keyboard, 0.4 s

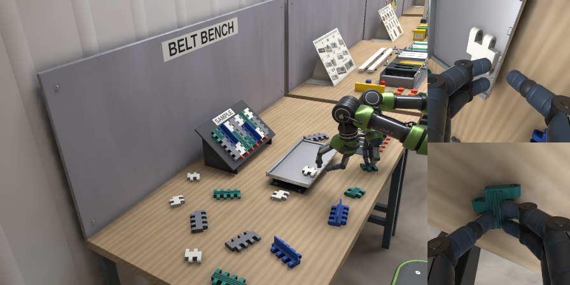R 546 789 1315, 0 100 0, -3 0 100, 6, tips 0 -12 145, 12 11 147, -12 11 147. L 340 725 1206, -46 84 28, 80 53 -29, 16, tips 0 17 146, 12 -16 147, -12 -16 146. Base. Camera 1641, -4 45 89, 100 8 0

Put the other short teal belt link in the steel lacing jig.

R> x6 L> d18 s13 i6 q31 l17 x1
